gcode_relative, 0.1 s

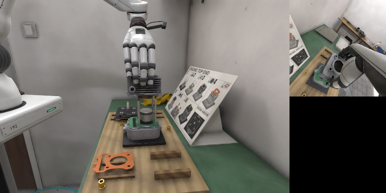R 585 149 1052, -1 0 -100, 28 -96 -1, 101, tips 22 8 177, 30 130 179, 5 130 177, -18 129 173, -39 130 154. Base. Camera 686 -410 1144, -18 94 -28, 98 18 -1

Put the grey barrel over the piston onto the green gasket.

G91 G1 X0.2 Y0.8 Z-2.5 A0.0 B0.0 C0.0 S86.3
